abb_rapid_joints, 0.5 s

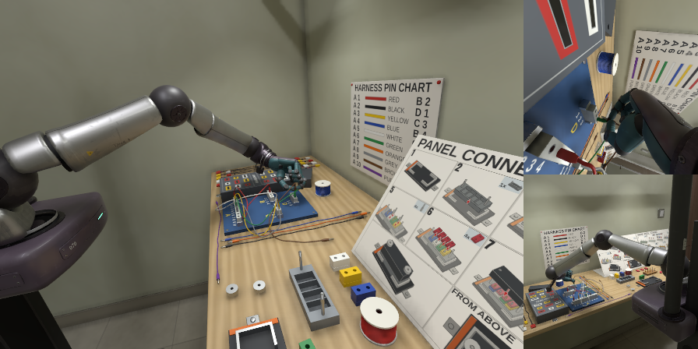R joints -26 77 23 49 -91 79 54, 685 208 63, 0 -82 -57, 100 0 0, 0, tips 17 38 106, 19 54 108, 7 45 62, -10 43 55, -22 42 50. Torso joints 662. Base. Camera 482 -495 405, 13 93 -35, 98 -18 -12
MoveAbsJ [-26.3,76.5,23.0,49.3,-91.3,79.1,53.5], vmax, fine, tool0;
g_MoveTo 0.0;
Set_thumb [16.9,37.9,105.8];
Set_index [18.8,53.9,108.0];
Set_middle [6.8,45.4,62.1];
Set_ring [-10.1,43.2,55.2];
Set_little [-22.0,41.8,50.1];
Set_torso [662.5];
Set_base [0.0,0.0,0.0];

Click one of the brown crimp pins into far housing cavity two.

MoveAbsJ [-27.3,77.9,22.8,48.0,-90.9,79.5,53.6], vmax, fine, tool0;
Set_thumb [20.4,51.7,98.0];
Set_index [21.7,40.6,99.8];
Set_ring [-10.4,43.3,55.7];
Set_little [-22.0,41.8,51.1];
